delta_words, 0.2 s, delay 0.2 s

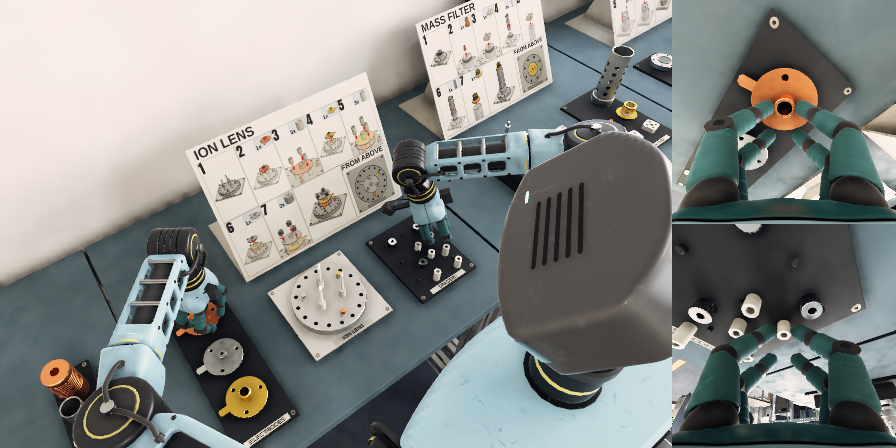R 190 862 678, 35 94 0, 0 0 100, 14, tips 19 -15 131, 19 16 131, -19 15 131, -19 -16 131. L -283 856 479, 0 100 0, 31 0 95, 20, tips 19 19 131, 19 -18 131, -19 -17 131, -19 17 131. Base. Camera 892, -3 77 63, 100 4 0

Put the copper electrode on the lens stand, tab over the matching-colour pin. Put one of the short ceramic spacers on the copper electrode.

R right 0 close 14t500510496i500486494m500487495r500514495 L down 1 away 1 close 18t500489496i500516494m500514495r500486495 B500500500
